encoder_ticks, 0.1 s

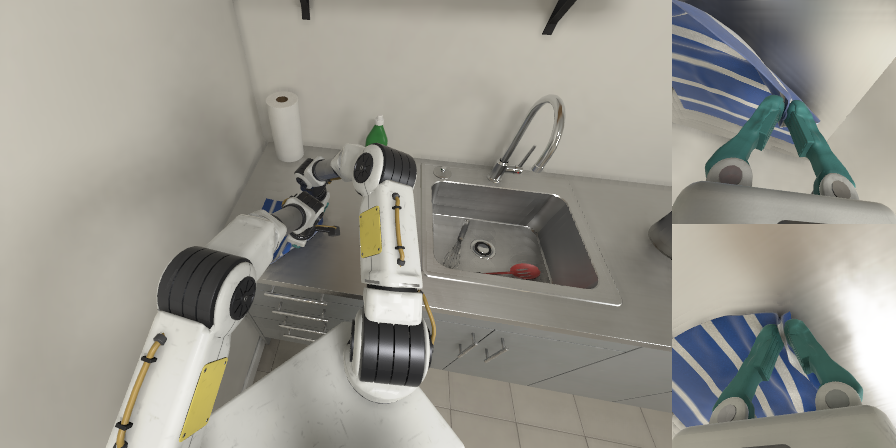R joints 40 61 34 82 -56 45 -104, 543 -357 946, 12 -19 -98, -85 -53 0, 2. L joints -50 55 3 71 -25 47 -73, 440 -220 997, 31 5 -95, -61 78 -16, 2. Torso joints 762. Camera 5 -47 1657, 51 -35 -79, -57 -82 0
2507,2737,2434,2986,1406,2557,863,2,1478,2676,2080,2853,1766,2585,1216,2,762

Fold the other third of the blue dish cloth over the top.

2510,2721,2439,2985,1410,2561,823,5,1539,2666,2128,2861,1810,2568,1159,2,762
